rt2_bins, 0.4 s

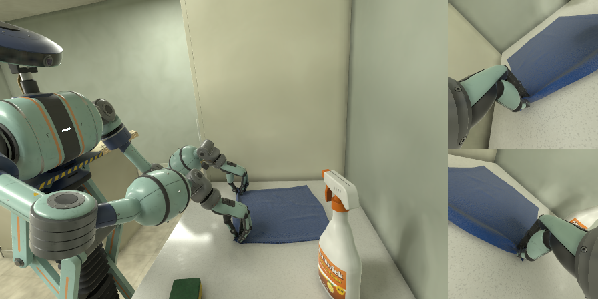R 611 6 926, 7 1 -100, 99 13 7, 0, tips 15 35 125, 20 49 125, 4 50 125, -12 47 122. L 576 265 926, 7 2 -100, -99 -11 -7, 0, tips 15 -35 125, 21 -50 126, 6 -50 125, -12 -47 122. Camera 740 -601 1401, -22 92 -31, 97 19 -12

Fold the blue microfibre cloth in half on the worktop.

0 120 124 137 128 128 127 254 128 129 127 128 127 127 128 128 128 128 128 128 122 124 138 127 129 125 255 128 128 128 128 128 128 127 128 129 128 128 128
